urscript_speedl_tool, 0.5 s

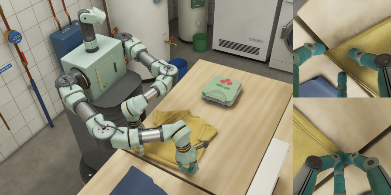R 90 1060 730, 19 98 -5, -25 0 -97, 0, tips 0 -3 146, 1 7 144, -10 -1 148. L -141 1069 877, 0 100 -9, 64 7 77, 51, tips 0 22 147, 34 -20 147, -34 -20 147. Base. Camera 1900, -6 65 75, 100 9 0

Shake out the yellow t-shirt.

speedl(in_tool([0.000, 0.000, 0.000, 0.00, 0.00, 0.00]), a=5) # right
rq_move(193) # right
set_thumb([0.000, 0.000, 0.000]) # right
set_index([0.000, 0.000, 0.000]) # right
set_middle([0.000, 0.000, 0.000]) # right
speedl(in_tool([-0.024, 0.018, 0.006, 0.00, 0.00, 0.00]), a=5) # left
rq_move(159) # left
set_thumb([0.000, 0.000, 0.000]) # left
set_index([0.000, 0.000, 0.000]) # left
set_middle([0.000, 0.000, 0.000]) # left
set_base([0.000, 0.000, 0.000])
